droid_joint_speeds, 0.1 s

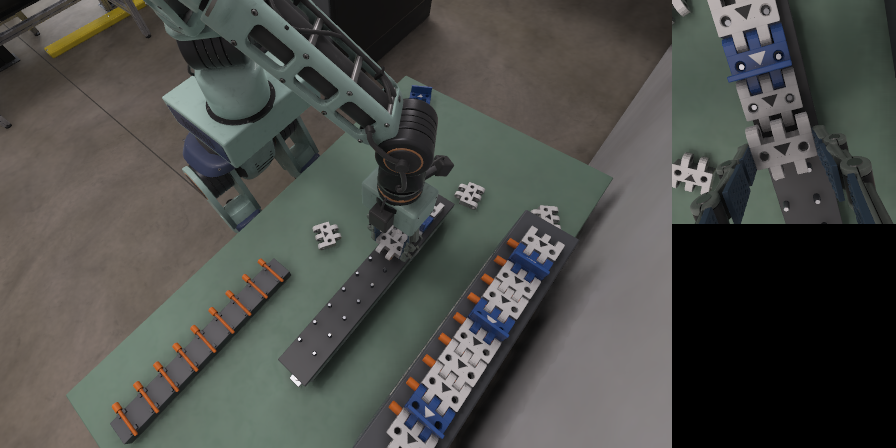R joints 44 36 50 117 -39 45 -61, 457 -27 108, 0 0 -100, 100 1 0, 55. Torso joints 380. Base. Camera 598 -273 708, -36 30 -88, 74 66 -8

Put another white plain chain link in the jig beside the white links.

[-0.06, 0.04, -0.05, 0.01, -0.05, -0.05, 0.05, 0.68, 0.000, 0.000, 0.000, 0.00]
